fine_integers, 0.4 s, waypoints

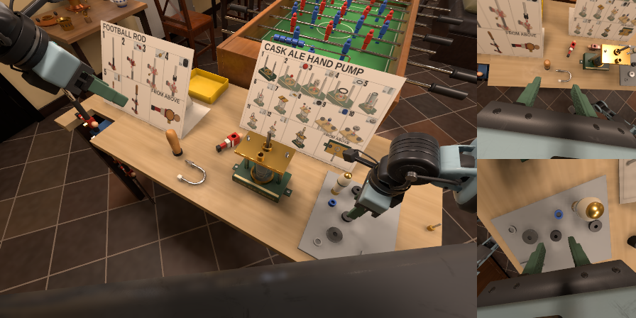R 361 -329 75, 1 1 -100, 75 -66 0, 46. L 543 207 324, 35 -36 -87, -71 -71 0, 60. Base. Camera 174 -7 581, 58 -6 -81, -10 -100 0
36093,-32863,7485,-28613,-12844,-189,4556,54309,20722,32449,26363,-10953,7059,5953,0,0,0

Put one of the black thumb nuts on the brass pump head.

35718,-32899,1911,-28684,-12798,-22,4556,54323,20733,32434,26366,-10954,7054,5953,7,15,-2
